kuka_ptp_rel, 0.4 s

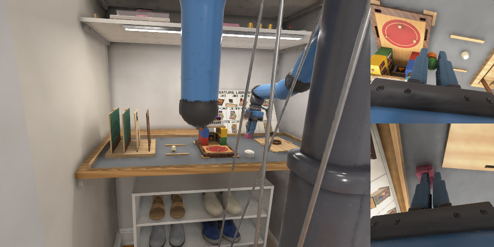R joints 2 32 53 8 -87 -107, 608 -206 49, -3 14 -99, -97 -25 0, 10. L joints -16 -4 119 -1 -110 14, 399 130 136, 8 0 -100, 3 100 0, 20. Torso joints 841. Base. Camera -384 322 328, 96 -15 -22, -15 -99 2

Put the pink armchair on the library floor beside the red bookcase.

R: PTP_REL {A1 0.08, A2 -0.02, A3 0.00, A4 -0.02, A5 -0.01, A6 -0.06}
R: GRIP(7.1)
L: PTP_REL {A1 -9.62, A2 9.39, A3 -9.61, A4 -0.72, A5 -1.64, A6 9.13}
L: GRIP(16.1)
